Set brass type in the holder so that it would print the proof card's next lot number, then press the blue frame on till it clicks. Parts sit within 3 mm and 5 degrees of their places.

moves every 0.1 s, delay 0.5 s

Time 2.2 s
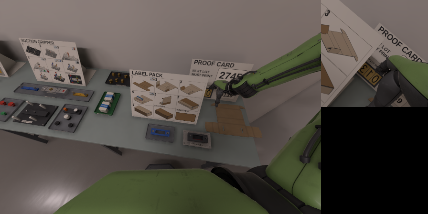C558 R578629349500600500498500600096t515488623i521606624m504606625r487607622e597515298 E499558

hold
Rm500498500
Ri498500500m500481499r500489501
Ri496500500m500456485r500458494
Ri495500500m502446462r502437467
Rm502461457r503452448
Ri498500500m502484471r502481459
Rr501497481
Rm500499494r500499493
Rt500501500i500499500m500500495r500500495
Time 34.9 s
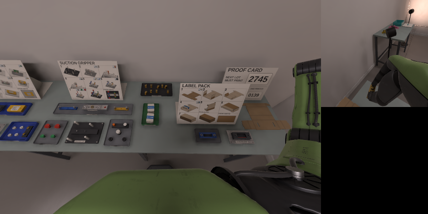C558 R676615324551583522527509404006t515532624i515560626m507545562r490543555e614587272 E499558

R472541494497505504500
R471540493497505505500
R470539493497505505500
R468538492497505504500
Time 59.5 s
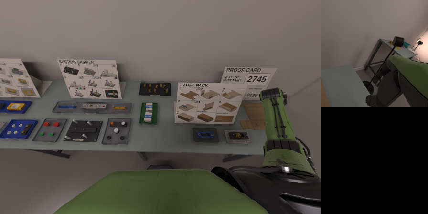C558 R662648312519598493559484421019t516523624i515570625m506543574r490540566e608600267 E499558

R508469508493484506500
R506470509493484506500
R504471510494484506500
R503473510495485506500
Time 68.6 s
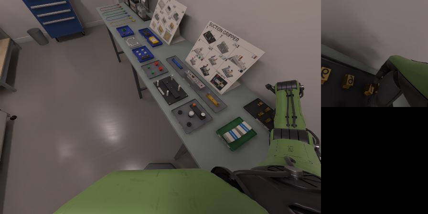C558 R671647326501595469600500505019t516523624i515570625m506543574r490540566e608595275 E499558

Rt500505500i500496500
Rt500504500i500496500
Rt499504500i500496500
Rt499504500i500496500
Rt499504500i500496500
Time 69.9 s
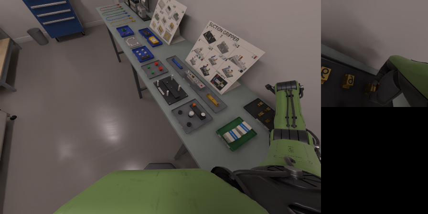C558 R671645326502595468600500506006t515532624i516562625m506543574r490540565e608595275 E499558

R489459528501483498500
R487459528501483498500m500500497r500501497
R485460528502484497500
R484460528503484497500t502513496m500500497
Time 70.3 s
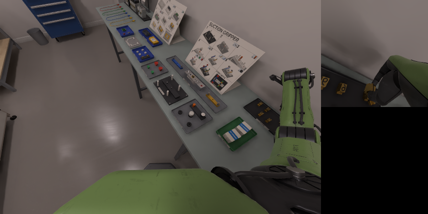C558 R670629333508594467598498520005t515533624i516562625m506544570r490540561e610591276 E499558

R484460527503484497500r500501499
R483459527503485497500
R482460526504485496500m500501498r500501499
R481460525504486496500
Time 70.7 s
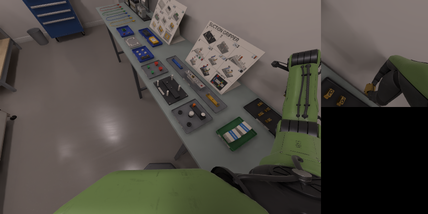C558 R665610346520594473588494547005t515533624i516562625m507544566r490541557e610587281 E499558

R482460524504486496500
R482461523505487496500
R483464520505489496500
R486472515504492497500
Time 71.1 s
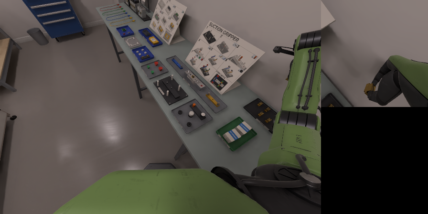C558 R659594357529594482577489563005t515533624i516562625m507544564r490542556e608584285 E499558

R490481510503494498500
R495490505
hold
hold
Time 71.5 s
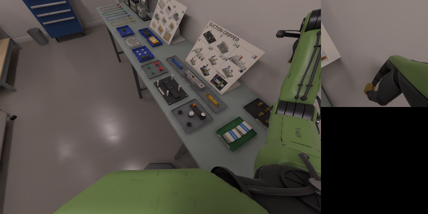C558 R651578367537593494562480576005t515533624i516562625m507545562r490542556e605580292 E499558

hold
hold
hold
hold
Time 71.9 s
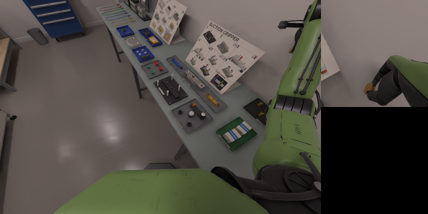C558 R648571371540592500556476579005t515533624i516562625m507545562r490542556e603578296 E499558

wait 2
B498500498
B492500491
R500500499 B484500480
R501499496 B475501469
B467501459
R501497496 B460502451
B453502443
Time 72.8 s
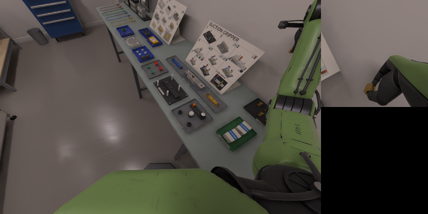C558 R648571371540592500556476579005t515533624i516562625m507545562r490542556e603578294 E499558

R500498498 B447503435
B442504429
B438504425
B435505423
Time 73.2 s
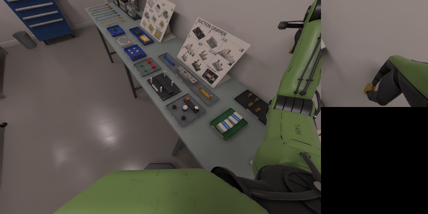C558 R648571370540592500556476579005t515533624i516562625m507545562r490542556e603578295 E499558

R498499499500500500500 B434505420
B433505419
B433505421
B435505422
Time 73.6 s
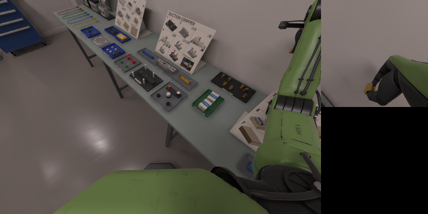C558 R649571370540592500556476579005t516533624i516562625m507545562r490542556e603578295 E499558

B438505425
B442504431
B447504437
R497499501 B453503444
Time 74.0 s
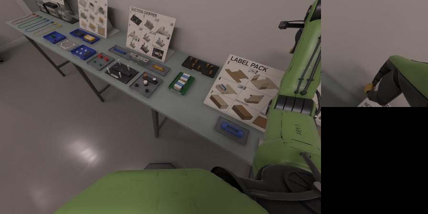C558 R649571370540592500557476579005t516533624i516562625m507545562r490542556e602578296 E499558

B459503453
B467502462
B475501471
R498501503 B483501481
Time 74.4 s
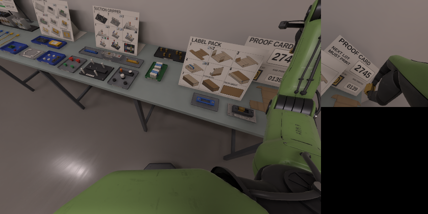C558 R649571371539592500557476579005t516533624i516562625m507545562r490542556e602578296 E499558

B492501490
R498501503
hold
hold
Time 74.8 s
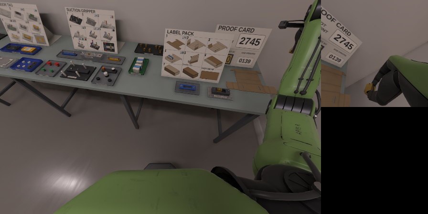C558 R648571371539592500556476579005t516533624i516562625m507545562r490542556e603578295 E499558

hold
hold
R500499499
hold
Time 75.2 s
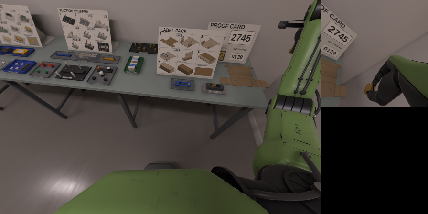C558 R648571371539592500556476579005t516533624i516562625m507545562r490542556e602578296 E499558

hold
hold
R494508503499498500500 B500500500
R487518508497496500500
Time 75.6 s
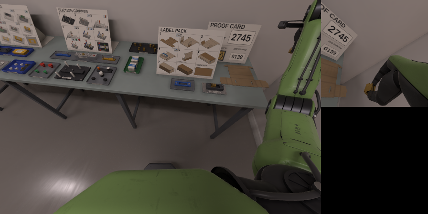C558 R648571371539592500556476579005t516533624i516562625m507545562r490542556e602578296 E499558

R479530514496494500500
R475538516495492501500
R471543516494491501500
R470543514495491501500t502512497r500501500
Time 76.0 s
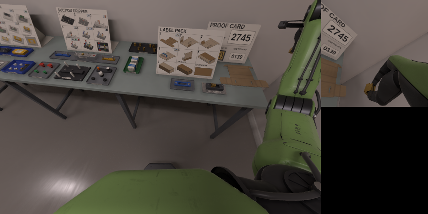C558 R648571371540592500556476579005t516533624i516562625m507545562r490542556e602579296 E499558

R469543513495491501500
R468543512495491502500
R466544511496491502500
R466543509496491502500
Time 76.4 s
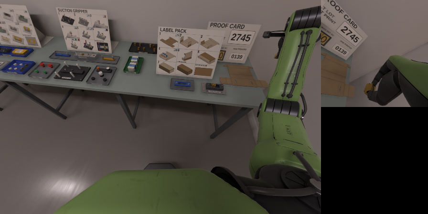C558 R639585376539592498548482586005t516533624i516562625m507545562r490542556e597586297 E499558

R465542508496491502500
R465542506496491503500
R464542505497491503500
R464540504497492503500
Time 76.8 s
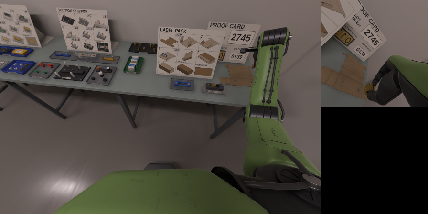C558 R627601381538592496538489592006t516533624i516562625m507545562r490543556e591593296 E499558

R468534503497493503500
R475528502498494502500
R485522501
R493516500500499501500
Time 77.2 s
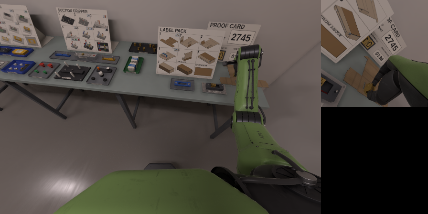C558 R613620384536593495526495597006t516533624i516562625m507545562r490543556e583602295 E499558

R498509500
R499503500
hold
hold
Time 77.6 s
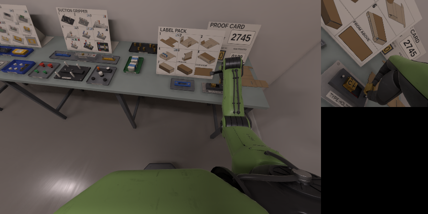C558 R600635385533594495515500599006t516533624i516562625m507545562r490543556e576608293 E499558

hold
hold
hold
R500499500
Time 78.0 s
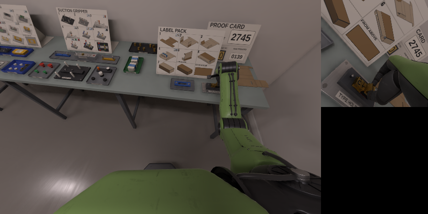C558 R598640385532595495514500599006t516533624i516562625m507545562r490543556e574609292 E499558

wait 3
R500500500
R499502500499500500500
R498504500499500501500
R498504501499500501500
R499504501
R499505500
R499505499
R500505500t501514496
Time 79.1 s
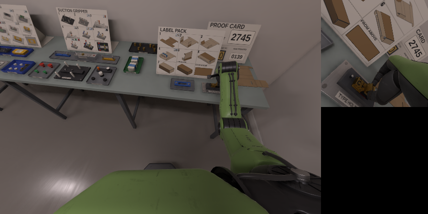C558 R598640385532595495514501599006t516533624i516562625m507545562r490543556e574609293 E499558

R500505500
R499505500
R499504500
hold
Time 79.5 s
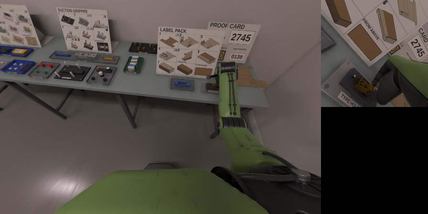C558 R598642385531595494514502599006t516533624i516561625m507545562r490543556e574609293 E499558

R500501500
hold
hold
R500500500t501507498i501494498
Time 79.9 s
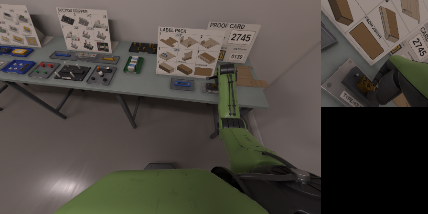C558 R598644385531595494514502599006t516533624i516562625m507545562r490543556e574609292 E499558

R500499500t500499500i500499500
Rt500498500i500501500
Rt500497500i500503500
Rt500497500i500504500
R500497500t500493500i500507500m500499503r500499502
R501489499i499504500m500499506r500498506
R505480498499502499500t499496500i499503500m500500507r500497507
R519474493498506499500m500500506r500499506
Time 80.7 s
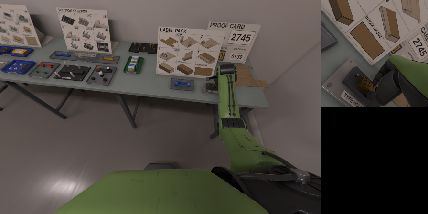C558 R598644385531595494514502599008t516531625i516563625m507545562r490543556e574610292 E499558

R533474487498510498500m500500502r500500504
R541474483498513498500m500500502
R543474481497514498500m500500502
R543473481498514498500
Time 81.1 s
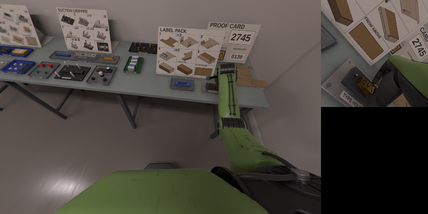C558 R598641385531595494514502599018t516524625i515569625m507543567r490541560e575609293 E499558

R542472480498514498500m500500502
R541471479499514498500m499500502
R540471478499514498500r500499501
R539470476500514498500m500500501
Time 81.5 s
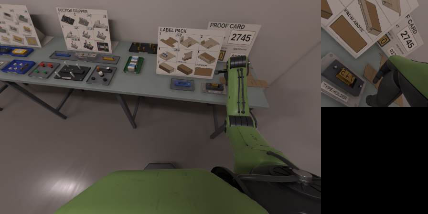C558 R610632380532594488527504596019t515523625i515570625m507543571r490541565e581605293 E499558

R538470475500514498500
R537470475500514498500
R536469474501514498500
R535469472501514498500
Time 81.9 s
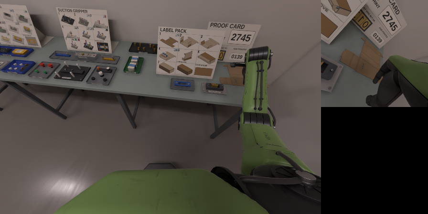C558 R628620372530593479546505589019t515523625i515570625m506543573r490541565e591598292 E499558

R534469471501514498500
R533469470502514498500
R532468469502514498500
R530469468502514499500
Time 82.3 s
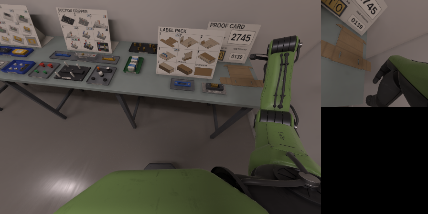C558 R646605361527592472565503576019t515523625i515570625m506543574r490540566e602588290 E499558

R529469467503514499500
R527471467503514498500
R524473468503513498500
R518479474502510499500
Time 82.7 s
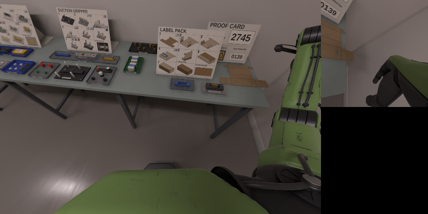C558 R659594350524592470578500562019t515523625i515570625m506543574r490540566e608582287 E499558

R512486483501506500500
R505493491501503500500
R501498497
hold
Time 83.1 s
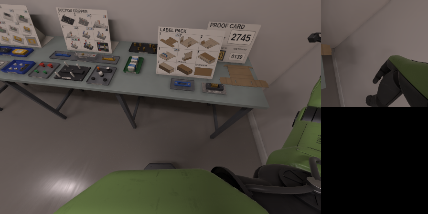C558 R671580336519593469589496545019t515523625i515570625m506543574r490540566e615573282 E499558

hold
E493497
R500500500500500500500 E471486
E439471
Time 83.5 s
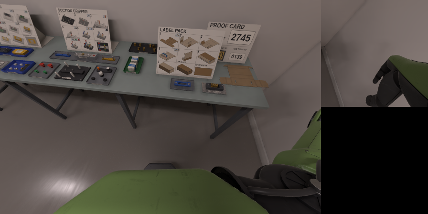C558 R677574329516594470594495535019t515523625i515570625m506543574r490540566e619569279 E499558

E405456
E378443
E363436
E362435
E376442
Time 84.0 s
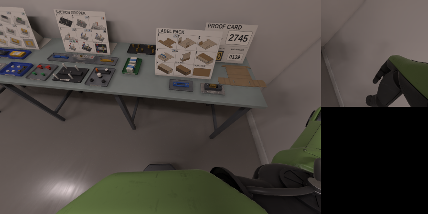C557 R674574334517594470593495537019t515523625i515570625m506543574r490540566e617569282 E497557

E402454
E437471
hold
hold
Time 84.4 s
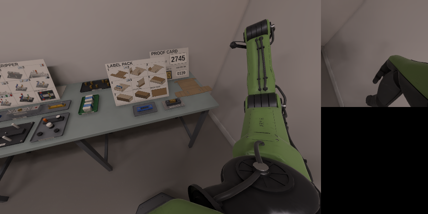C543 R598579403530594483561495579019t515523625i515570625m506543574r490540566e576574330 E466543

hold
hold
hold
hold
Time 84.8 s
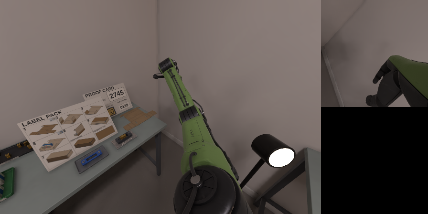C532 R522583424534594497524495597019t515523625i515570625m506543574r490540566e531578348 E443532

hold
B503500504
B509500511
B516500521
R496501500 B523501531
R496501500 B530501541
